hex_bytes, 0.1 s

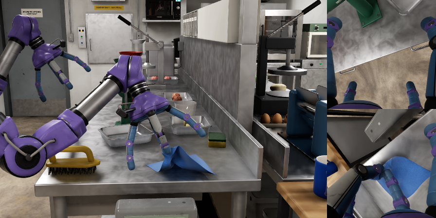R 9 346 983, 42 85 -32, -2 36 93, 0, tips 0 -6 178, 115 0 177, 3 11 180, -115 0 177. L -411 217 1444, 49 85 16, 39 -5 -92, 195, tips 0 110 179, 110 0 179, 0 -110 179, -110 0 179. Camera 1308, 0 22 98, 100 0 0

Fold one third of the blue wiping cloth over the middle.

800800800800800800FFF800800800800800800800800800800800800800800800800800800000800800800800800800800800800800800800
